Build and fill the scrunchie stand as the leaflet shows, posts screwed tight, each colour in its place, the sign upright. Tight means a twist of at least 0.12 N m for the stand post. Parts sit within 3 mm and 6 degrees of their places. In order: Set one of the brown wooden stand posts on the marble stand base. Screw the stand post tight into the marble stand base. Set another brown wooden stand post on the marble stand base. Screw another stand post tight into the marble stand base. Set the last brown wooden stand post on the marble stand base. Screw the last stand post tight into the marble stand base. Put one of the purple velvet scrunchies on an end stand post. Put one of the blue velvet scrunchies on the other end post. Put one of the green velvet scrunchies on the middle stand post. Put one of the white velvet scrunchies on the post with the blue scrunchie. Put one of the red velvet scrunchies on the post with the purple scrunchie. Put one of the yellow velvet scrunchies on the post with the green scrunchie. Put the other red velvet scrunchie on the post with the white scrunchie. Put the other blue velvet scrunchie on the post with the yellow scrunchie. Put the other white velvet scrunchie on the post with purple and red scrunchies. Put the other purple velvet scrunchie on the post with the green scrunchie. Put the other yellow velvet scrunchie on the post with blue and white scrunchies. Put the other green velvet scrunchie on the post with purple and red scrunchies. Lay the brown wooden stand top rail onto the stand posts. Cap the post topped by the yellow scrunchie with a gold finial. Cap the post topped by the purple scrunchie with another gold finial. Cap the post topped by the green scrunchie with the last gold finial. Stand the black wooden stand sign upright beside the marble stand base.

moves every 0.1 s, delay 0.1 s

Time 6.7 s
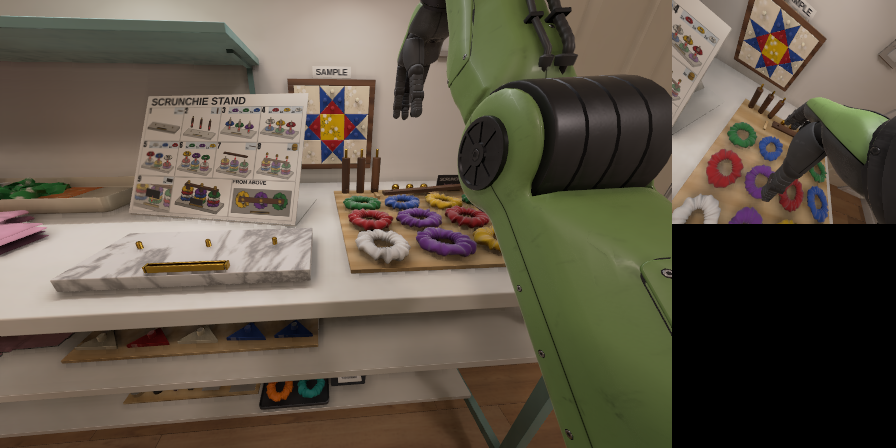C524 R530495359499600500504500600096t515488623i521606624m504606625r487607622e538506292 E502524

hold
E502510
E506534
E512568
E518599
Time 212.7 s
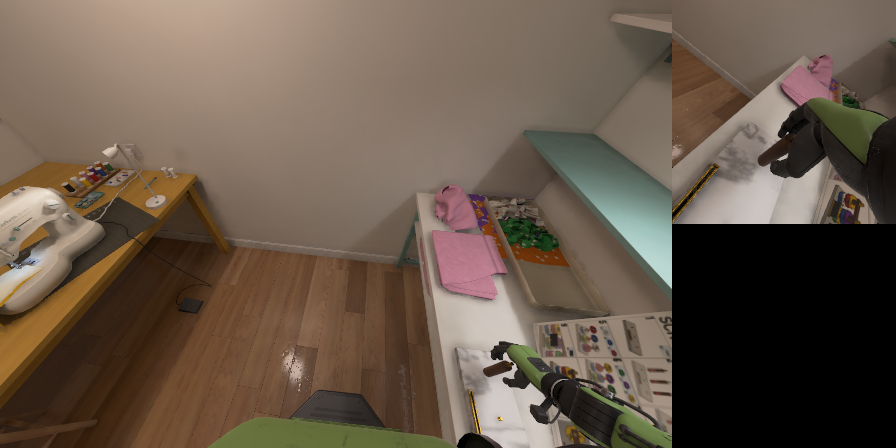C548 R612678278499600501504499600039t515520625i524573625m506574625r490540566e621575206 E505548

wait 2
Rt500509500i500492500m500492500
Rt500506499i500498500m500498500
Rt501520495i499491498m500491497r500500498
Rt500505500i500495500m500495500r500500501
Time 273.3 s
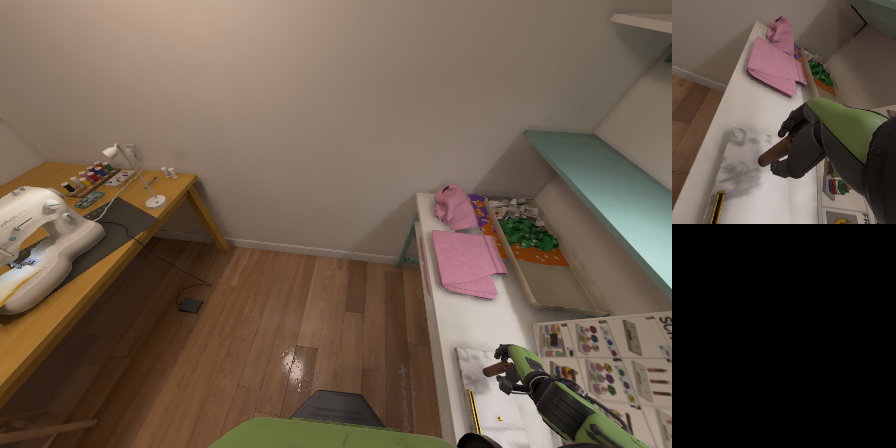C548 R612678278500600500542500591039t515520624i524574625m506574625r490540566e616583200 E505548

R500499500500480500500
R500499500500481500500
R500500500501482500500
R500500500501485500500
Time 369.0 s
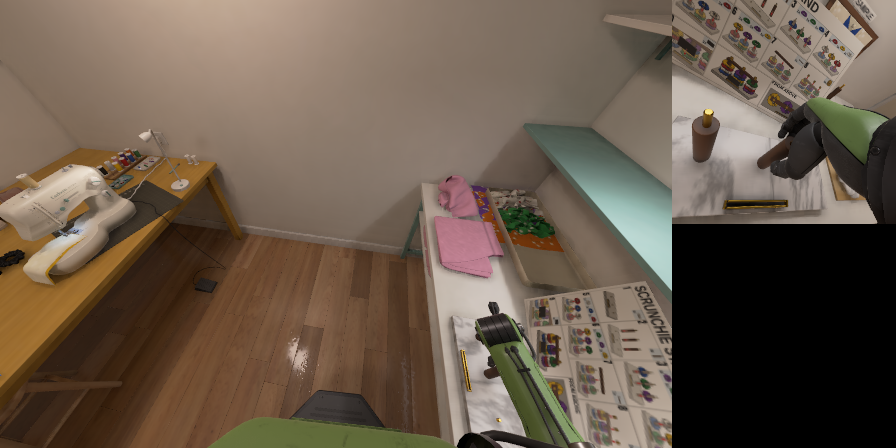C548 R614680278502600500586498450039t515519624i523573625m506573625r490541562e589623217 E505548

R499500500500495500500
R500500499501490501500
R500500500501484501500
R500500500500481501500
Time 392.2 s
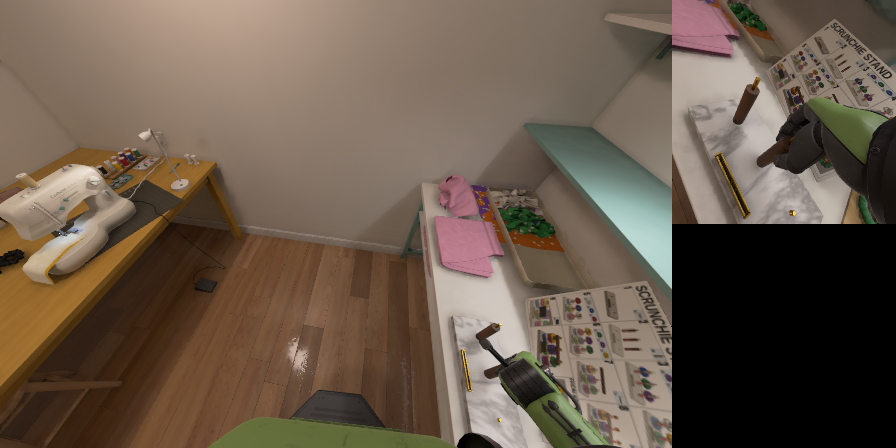C548 R613678277500600501596500528017t515530624i524563625m507561625r490543556e601607199 E505548

R500500500499518500500
R500499500500519500500t503511497i499496499
R500499500500519500500
R500499500500518500500
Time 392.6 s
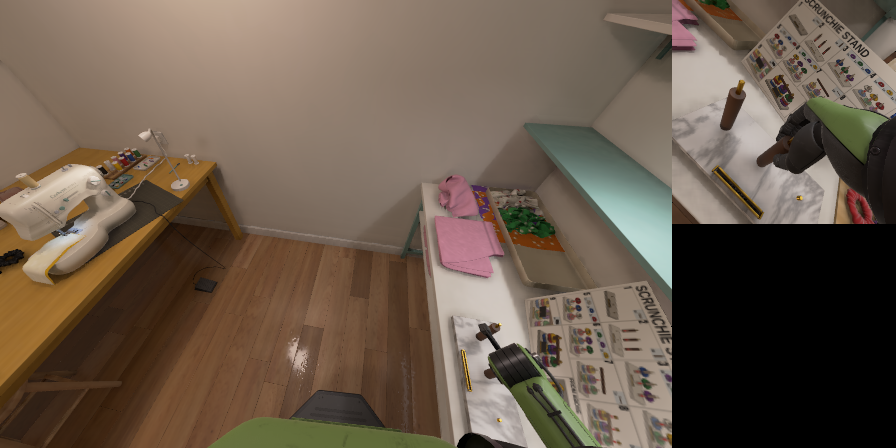C548 R614678277500600501600500501017t515530624i523563625m507561625r490543556e596614203 E505548

R500499500500518500500
R500499500500519500500
R500499501500519499500
R501499500500519499500t501510497m499497499
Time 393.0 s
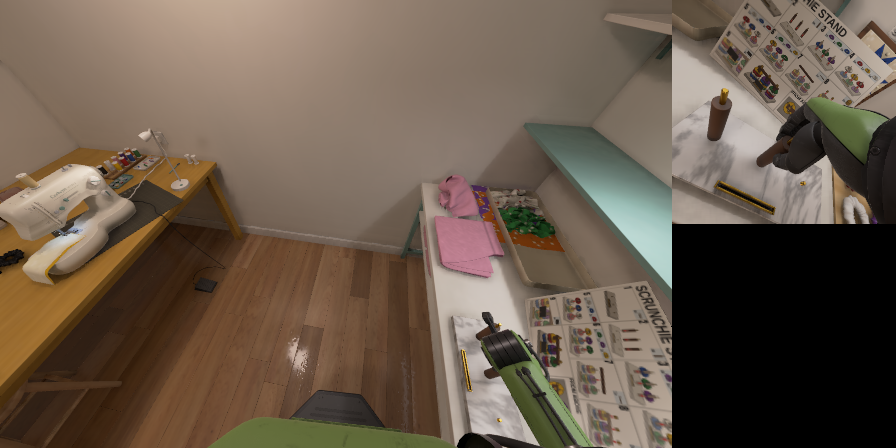C548 R614678277500600501597500474017t515530624i523563625m507561625r490543556e592619209 E505548

R501499500499518499500
R500500500499516499500
R500500500500512499500t503512497
R501499500500508499500
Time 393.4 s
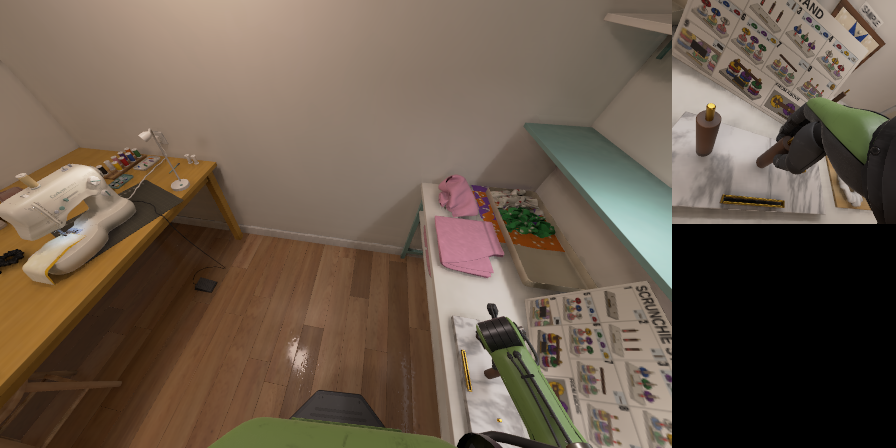C548 R614678277502600500588498452017t514530624i523563625m506561625r490543556e589622215 E505548

Rt503513497m500497499
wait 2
Rt501506498i500498499m500499499
R501500499t500500499i500499500m500500499
Rt500498500i500502500m500502500
Rt500498500i500503500m500503500
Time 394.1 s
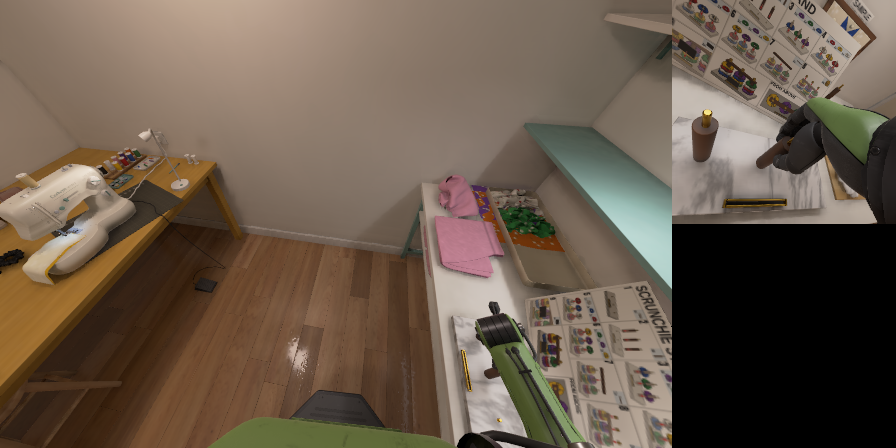C548 R614678277503600500586498449019t514528624i523562625m506561624r490543556e589623216 E505548

R500500500t500497500i500505500m500505501
Rt501493500i500509501m500510501r500499502
Rt501493500m500510501r500499505
Rt501495500i500506500r500499505
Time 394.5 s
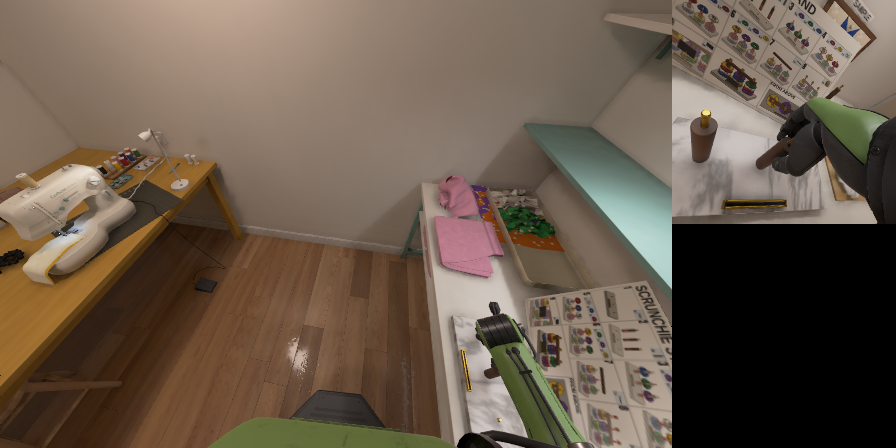C548 R614678277503600500586498450032t515523624i523570625m506568625r490543557e589623216 E505548

Rr500499505
Rm501501500r500499505
R499500501500498501500r500499504
R499500501500494501500r500499503
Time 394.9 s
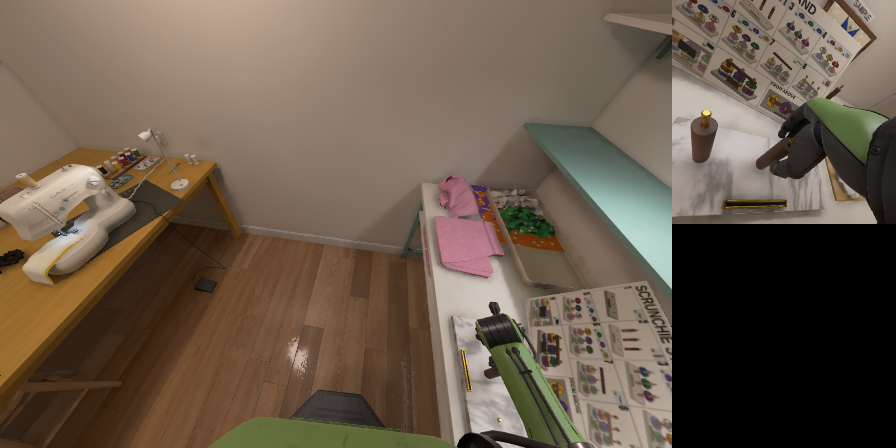C548 R614678277502600500587498450039t515519624i523574625m506574626r490541563e589623216 E505548

R500499500500489501500t500501500r500499502
R500499499500484501500
R500500499501481501500
R500500500501480501500
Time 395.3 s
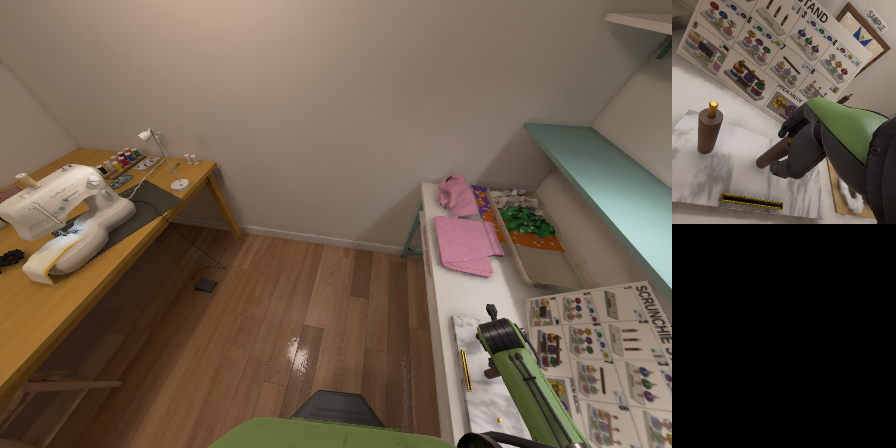C548 R614678277501600500594499467039t515520624i523574625m507574626r490540566e591619210 E505548

R500500500500480501500
R499499501500480501500
R499500501500481500500
R500500500500481500500
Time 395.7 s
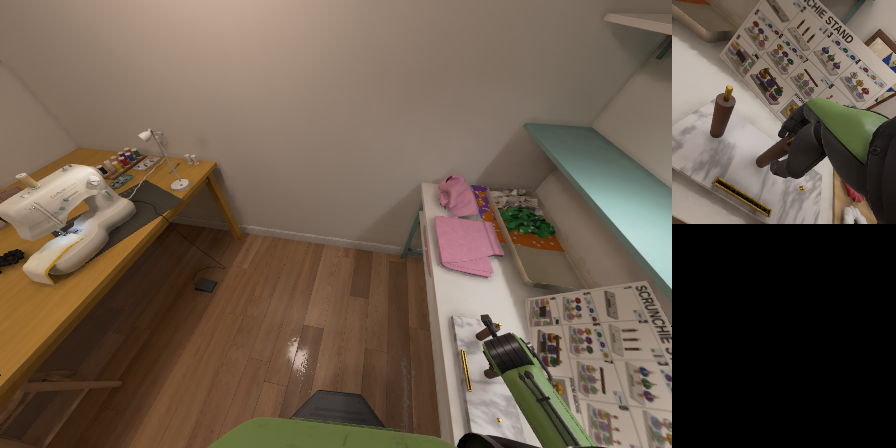C548 R614678278500600501600500496039t515520624i523574625m507574626r490540566e595614204 E505548

R500500500501480500500
R500500500501480500500
R500500500500480500500
R500500499500480500500
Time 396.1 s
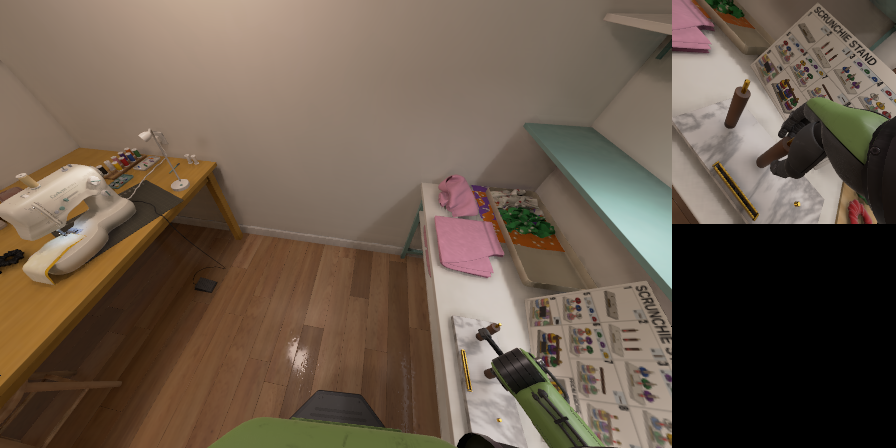C548 R614678278500600501597500525039t515520624i523574625m507574626r490540566e601607199 E505548

R499500499500480500500
R499500500500480500500
R500500500500480500500
R500500500500480500500
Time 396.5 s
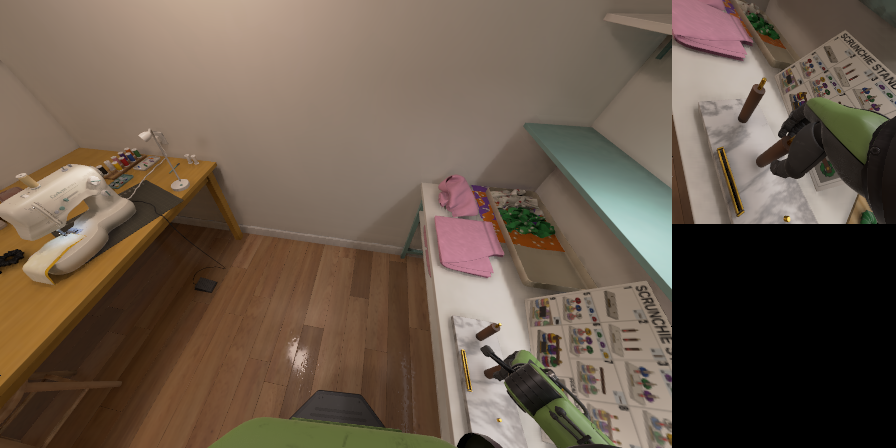C548 R613678278500600501585499553039t515520624i523574625m507574626r490540566e607598197 E505548

R500500500500481501500
R500500500500481501500
R500500500500480501500
R500500501499480500500
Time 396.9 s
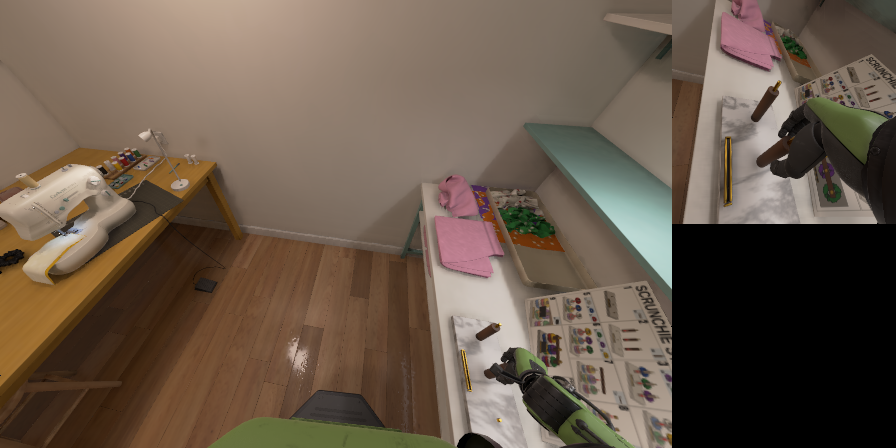C548 R613678277499600501566500575039t515520624i523574625m507574626r490540566e613588198 E505548

R500500500499480500500
R500501500499480501500
R500501500500480501500
R500500500500480500500
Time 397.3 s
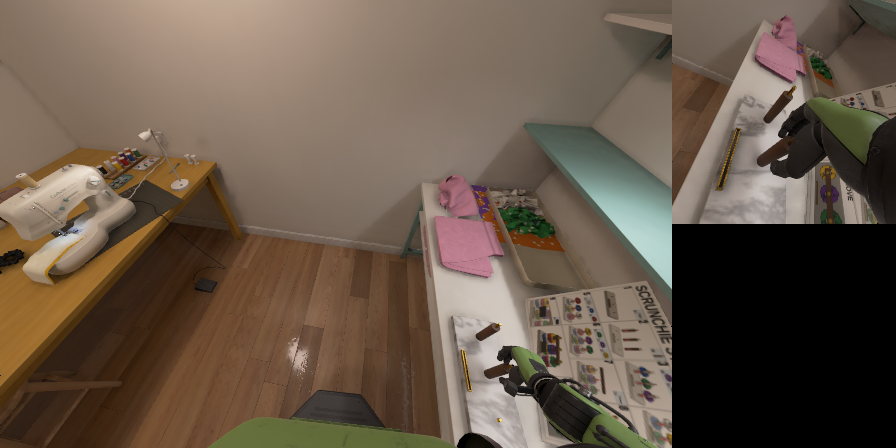C548 R613678277499600499541501591039t515520624i523574625m507574626r490540566e618580202 E505548

R500500500500481500500
R500500500501481500500
R500500500502483500500
R500499500502487500500
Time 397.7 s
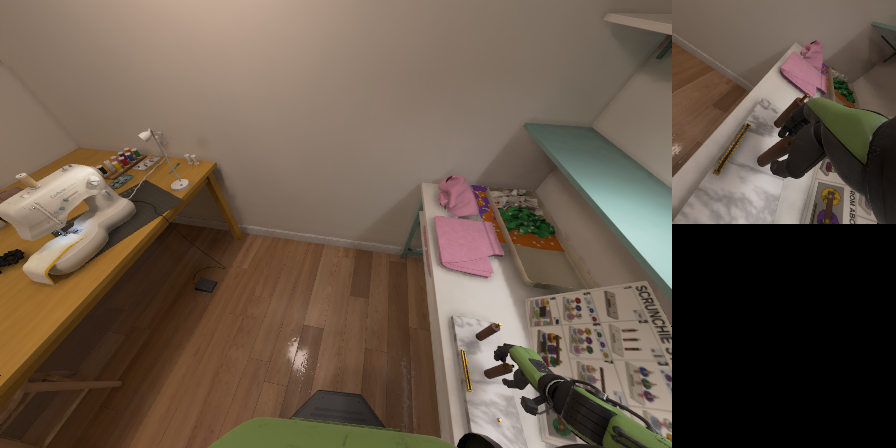C548 R613679277499600500514500599039t515520624i523574625m507574626r490540566e620576205 E505548

R500499499501492500500
hold
R499500500
R499500501500500500500
